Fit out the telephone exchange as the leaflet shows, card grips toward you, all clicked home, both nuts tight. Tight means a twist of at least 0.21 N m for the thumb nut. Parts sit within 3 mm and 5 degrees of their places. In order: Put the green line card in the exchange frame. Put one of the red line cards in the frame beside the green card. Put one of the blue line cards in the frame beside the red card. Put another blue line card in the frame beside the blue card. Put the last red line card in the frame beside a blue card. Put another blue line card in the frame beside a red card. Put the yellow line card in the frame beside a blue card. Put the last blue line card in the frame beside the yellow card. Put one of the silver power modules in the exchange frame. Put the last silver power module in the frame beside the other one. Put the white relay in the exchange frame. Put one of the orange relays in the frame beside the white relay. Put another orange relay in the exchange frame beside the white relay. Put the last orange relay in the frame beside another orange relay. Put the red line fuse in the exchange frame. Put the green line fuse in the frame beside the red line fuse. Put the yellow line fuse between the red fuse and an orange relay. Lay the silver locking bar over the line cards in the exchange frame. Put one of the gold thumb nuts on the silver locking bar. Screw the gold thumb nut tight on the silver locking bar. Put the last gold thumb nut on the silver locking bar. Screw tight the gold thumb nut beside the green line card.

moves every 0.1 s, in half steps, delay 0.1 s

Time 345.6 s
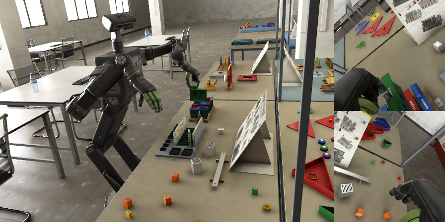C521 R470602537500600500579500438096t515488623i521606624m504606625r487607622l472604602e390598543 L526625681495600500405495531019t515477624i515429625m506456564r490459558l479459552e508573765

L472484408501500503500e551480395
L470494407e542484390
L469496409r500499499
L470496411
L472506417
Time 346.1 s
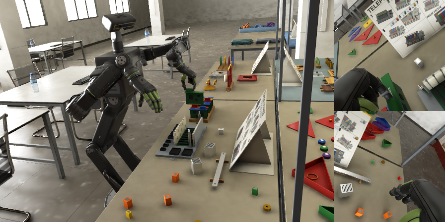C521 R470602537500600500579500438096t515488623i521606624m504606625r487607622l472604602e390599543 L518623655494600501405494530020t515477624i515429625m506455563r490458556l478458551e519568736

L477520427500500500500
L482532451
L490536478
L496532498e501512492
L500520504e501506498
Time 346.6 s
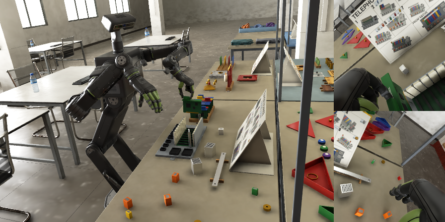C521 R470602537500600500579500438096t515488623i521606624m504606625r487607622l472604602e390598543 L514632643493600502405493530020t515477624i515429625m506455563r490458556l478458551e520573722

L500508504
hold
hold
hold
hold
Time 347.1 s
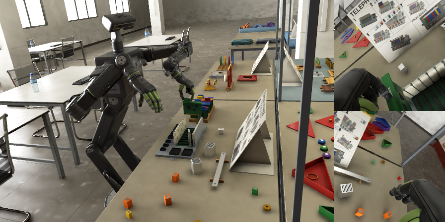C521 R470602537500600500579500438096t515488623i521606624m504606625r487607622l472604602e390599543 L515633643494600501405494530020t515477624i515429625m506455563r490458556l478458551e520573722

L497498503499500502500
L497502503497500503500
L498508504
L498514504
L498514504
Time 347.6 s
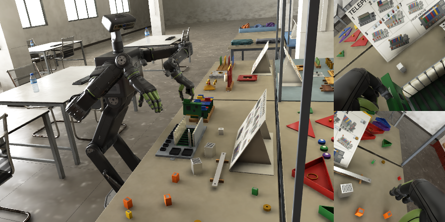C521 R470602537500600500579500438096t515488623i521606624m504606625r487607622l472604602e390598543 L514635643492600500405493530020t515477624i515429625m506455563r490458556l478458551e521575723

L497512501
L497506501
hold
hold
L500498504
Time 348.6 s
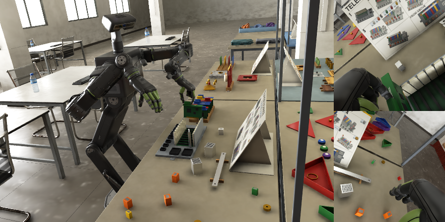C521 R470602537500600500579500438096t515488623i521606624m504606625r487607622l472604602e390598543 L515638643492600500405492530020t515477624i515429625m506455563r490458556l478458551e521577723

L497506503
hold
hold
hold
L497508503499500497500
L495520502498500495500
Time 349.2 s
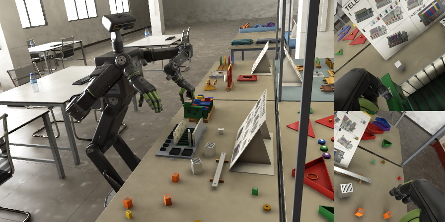C521 R470602537500600500579500438096t515488623i521606624m504606625r487607622l472604602e390598543 L515640643493600500405493530020t515477624i515429625m506455563r490458556l478458551e521578722

L492536503497500492500
L494546504
L494548504497500497500e499526493
L497544503499500497500e499524493
L501540503e499522493
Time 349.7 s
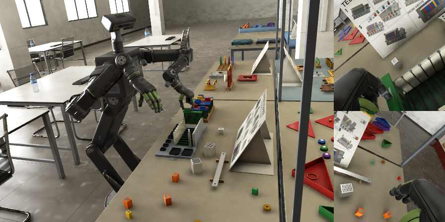C521 R470601537500600500579500438096t515488623i521606624m504606625r487607622l472604602e390598544 L514651643497600498405498530020t515478624i515430625m506455563r490458556l478458551e520585721

L504540502502500501500e499522493
L501536503501500503500i501508498r500499499e498520495
L501528503
hold
L500516504i501509498
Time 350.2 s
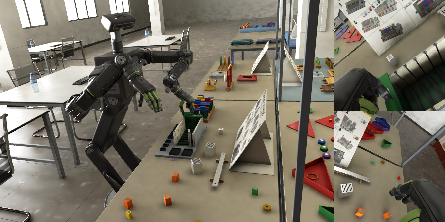C521 R470602537500600500579500438096t515488623i521606624m504606625r487607622l472604602e390598543 L514657643497600498405498530021t515481624i515433624m506455563r490457556l478458551e520588720

hold
hold
L500508504t501492499i501504500
L498500504t500499500i501500500
L500496504t500502500i500498500
L500492504t500504500i500496500
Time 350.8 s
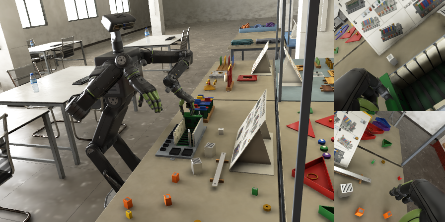C521 R470602537500600500579500438096t515488623i521606624m504606625r487607622l472604602e390598543 L514657643496600499405497530024t515482624i515431624m506455563r490457556l478458551e520588720

L498482504t500507500i499490501m500501503r500501502l500501501
L498470506t500507500i499490501m500501506r500503503l500500503
L501462518t500503500i500493501m500500507r500502506l500501503
L509458534m500500506r500501504l501503504
L519474562i501498500m500500505l501502505e498474562
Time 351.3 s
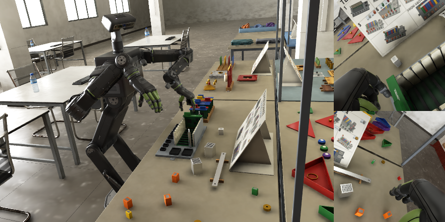C521 R470602537500600500579500438096t515488623i521606624m504606625r487607622l472604602e390598543 L515649647496600499405497530035t515489624i515420625m506456570r490460561l478460555e521583725

L526496587502500501500i500499500m500500504r500500502e492484590
L528506599r500500502e484492604
L528506599r500500502l500500502e475494605
L529508597t500499500r500500502e466496605
L526508593r500500502e459498602
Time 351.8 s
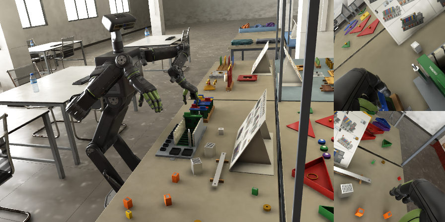C521 R470602537500600500579500438096t515488623i521606624m504606625r487607622l472604602e390599544 L523650672496600499405496530036t515488624i515419625m506456574r490460564l478461560e515581753

L523518584r500500502e458504584
L520530571502502501500
L513538542
L504538517
L501524503
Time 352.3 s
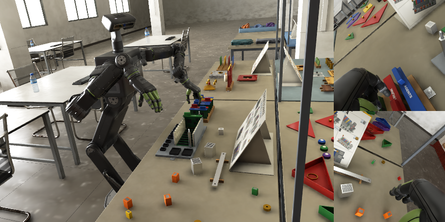C521 R470602538500600500579500438096t515488623i521606624m504606625r487607622l472604602e390599544 L527658686495600500405496531035t515488624i515419625m506456574r490460566l478461560e507584767

hold
hold
L497498503
Lt500494500i500506500
Lt500488500i500512500
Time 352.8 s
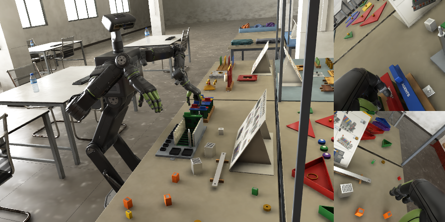C521 R470602537500600500579500438096t515488623i521606624m504606625r487607622l472604602e390599544 L527659686496600500405496531033t515486625i515421625m506456574r490460566l478461560e507584767

Lt500489500i500512500
Lt501498500i501503500
Lt501495499i501505499m500500498r500500498l501500498
Lt501490497i501510497m500500497r500500497l501500497
L499494502t501489497i501511497m500500497r500500497
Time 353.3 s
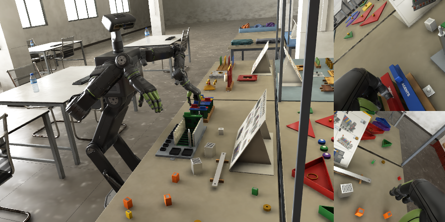C521 R470602537500600500579500438096t515488623i521606624m504606625r487607622l472604602e390599544 L527659686496600500405496531020t515478624i515429625m506456572r490460564l479461558e507584767

L499466502t500487497i501513497m500500497r500500497l501500497
L499432502m500500497r500500497
L497406501m500500497r500500497l501500498e492450509
L495396496t501488498m500500497r500500497l500500498
L490396478
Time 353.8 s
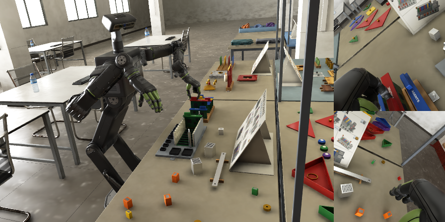C521 R470602537500600500579500438096t515488623i521606624m504606625r487607622l472604602e390599544 L527641686496600500405496531020t515478624i515430625m506456567r490460560l479461554e506575769

L484408456m500500497r500499497l500499498
L478428430501500503500e536452424
L474450413e542456405
L470470402m500499498r499499499l500499499e540468389
L467486399e535478382
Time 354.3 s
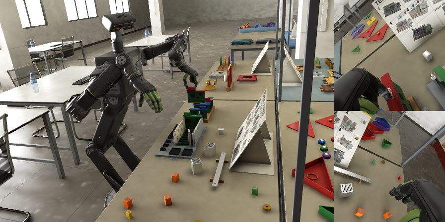C521 R470602537500600500579500438096t515488623i521606624m504606625r487607622l472604602e390599543 L520624663494600501405495531020t515478624i515430625m506456563r490459557l479459552e515564749

L467492399499500502500
L469498400r500499499l500499499
L471506405
L472518417500500500500e501506400
L481532448
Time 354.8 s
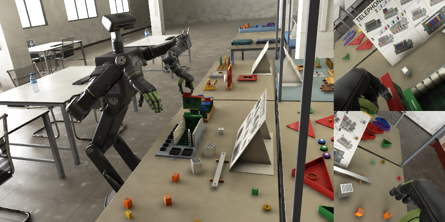C521 R470602537500600500579500438096t515488623i521606624m504606625r487607622l472604602e390599543 L513626639493600501405493530020t515478624i515430625m506455563r490458556l478458551e519563718

L490540483
L497532501
L500518504
L498508504
hold
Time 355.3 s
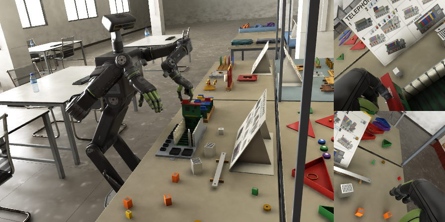C521 R470602537500600500579500438096t515488623i521606624m504606625r487607622l472604602e390598543 L512633636493600501405493531020t515478624i515430625m506455563r490458556l478458551e519567714

hold
hold
L501496503499500502500
L502496505498500506500
L502498505498498506500
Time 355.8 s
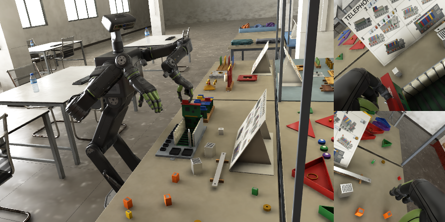C521 R470602537500600500579500438096t515488623i521606624m504606625r487607622l472604602e390598543 L512633636491600500405492531020t515478624i515430625m506455563r490458556l478458551e519568715

L502500505498498504500
L500508504499500502500
L498516504
L499518502
L499514502
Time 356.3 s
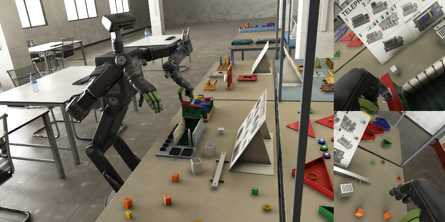C521 R470602537500600500579500438096t515488623i521606624m504606625r487607622l472604602e390599543 L513637636490599500405490530020t515478624i515430625m506455563r490458556l478458551e520570715

hold
hold
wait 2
L499500502
L499502502499500502500
L501500503
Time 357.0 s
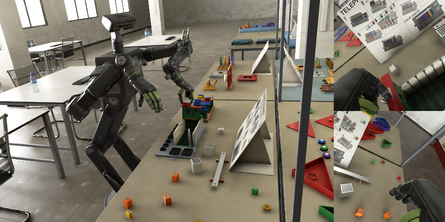C521 R470602537500600500579500438096t515488623i521606624m504606625r487607622l472604602e390599543 L513638636489599500405490530020t515478624i515430625m506455563r490458556l478458551e520571715

L504500502
L499504502499500497500
L497510503
hold
hold
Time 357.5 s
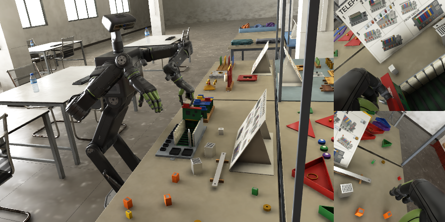C521 R470602537500600500579500438096t515488623i521606624m504606625r487607622l472604602e390599543 L513640636490599499405490530020t515478624i515430625m506455563r490458556l478458551e520572715

hold
L497508503497500497500
L494520504497500492500e499504491
L493534506499500493500
L494544504499500493500
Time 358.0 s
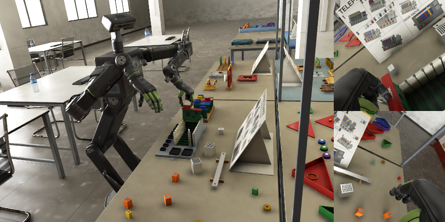C521 R470602537500600500579500438096t515488623i521606624m504606625r487607622l472604602e390599543 L512644637493600498405494530020t515478624i515430625m506455563r490458556l478458551e520574714

L497548503
L499546502
L501542503
L501540503499500502500i502510498r500499500
L503536503i501508499
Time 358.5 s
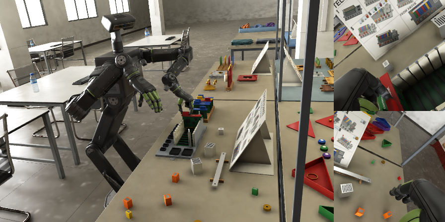C521 R470602537500600500579500438096t515488623i521606624m504606625r487607622l472604602e390598543 L512655636495600497405496531021t514480624i515432624m506455563r490458556l478458551e520582713

L503528503
L501518503
Li502509498
hold
hold
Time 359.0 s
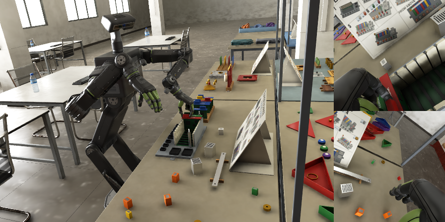C521 R470602537500600500579500438096t515488623i521606624m504606625r487607622l472604602e390598543 L512657636495600497405497531022t514481624i515433624m506455563r490457556l478458551e520583713

L500510504t501492499i501504499e500496496
L498504504t500499500i499500500
L499500502t500502500i500498500
L500494504t500504500i500496501
L500484506t500508500i500488501m500501503r500501502l500501501
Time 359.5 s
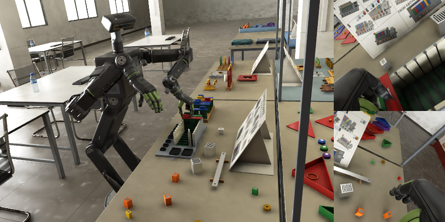C521 R470602537500600500579500438096t515488623i521606624m504606625r487607622l472604602e390598543 L512657636494600497405495531026t515484624i515431624m506455563r490457556l478458551e520582712

L498472506500502500500t500507500i500488501m500500506r500503503l501503503
L496456509500510500500t500502500m500500506r500502506l501502505
L495446517500522500500m500500506r500501504l500501503
L491456531500538500500m500501505r500500503l500500502
L490474544500550500500m500501504r500500502l500500502e498470571
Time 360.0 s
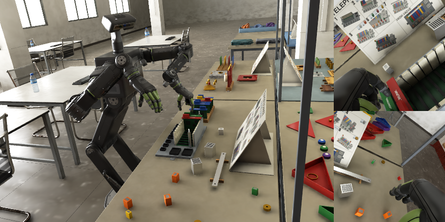C521 R470602537500600500579500438096t515488623i521606624m504606625r487607622l472604602e390598543 L511646641494600499414496550035t515488624i515419625m506457572r490460562l478461556e520575721

L491482548500556500500r500500502
L491482546500558500500m500500501r500500502l500500502
L489484547500558500500r500500502
L489482545500558500500r500500502l501500502
L489482545500558500500e476468566
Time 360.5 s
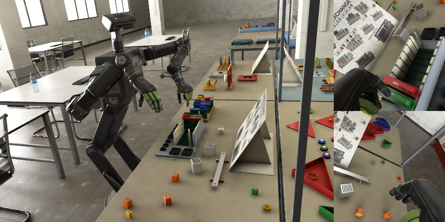C521 R470602537500600500579500438096t515488623i521606624m504606625r487607622l472604602e390599544 L509642652495600502448496585035t515488624i515419625m506457574r490460565l478461558e517569744

L489484545500558500500
L489484547500558500500
L492484544500558500500
L498488540500556500500e483504541
L502490536500556500500e490532535
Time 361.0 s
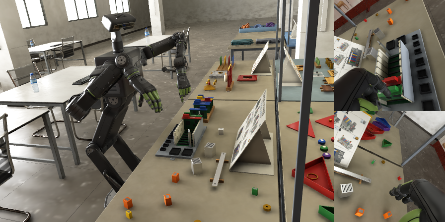C521 R470602537500600500579500438096t515488623i521606624m504606625r487607622l472604602e390599544 L507638664497600504499496600035t515488624i515419625m506457574r490460566l479461559e511563758

L506496533500558500500e495540526
L511498531500558500500
L515502526500558500500
L519504521501558498500
L525508517501560498500
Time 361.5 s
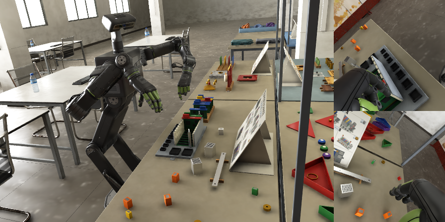C521 R470602537500600500579500438096t515488623i521606624m504606625r487607622l472604602e390599544 L510638671500600505551496586035t515488624i515419625m506457574r490460566l479461559e511572760

L531512513500560500500
L535514508500558500500e522516453
L541516506498558499500e522514448
L542518505498558499500e522516444
L542518505501558498500e519516439
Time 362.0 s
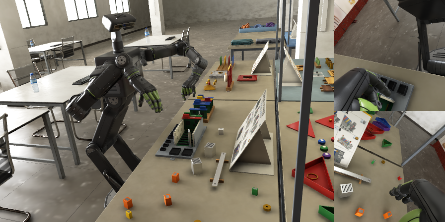C521 R470602537500600500579500438096t515488623i521606624m504606625r487607622l472604602e390599544 L521642673502600503589497546035t515488624i515419625m506457574r490460566l479461559e517578748

L544520503501558498500e517512433
L544522503501558498500e515512433
L544518503499558497500e512508431
L543520505500556500500e507504431
L542528505500554500500e505512431
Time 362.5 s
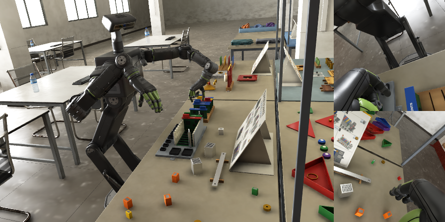C521 R470602537500600500579500438096t515488623i521606624m504606625r487607622l472604602e390599543 L533648674503600501600497494035t515488624i515419625m506457574r490460566l479461559e520581730

L538538503499550497500e502518438
L523546503501532498500
L509546504501512498500
L502532505
hold
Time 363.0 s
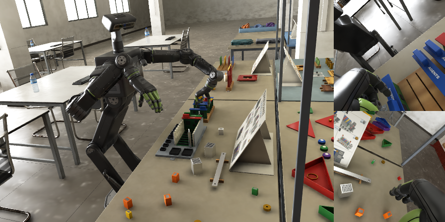C521 R470602537500600500579500438096t515488623i521606624m504606625r487607622l472604602e390599544 L539659674504600500595497470035t515488624i515419625m506457574r490460566l479461559e520587721

hold
L497498501
hold
hold
hold
hold
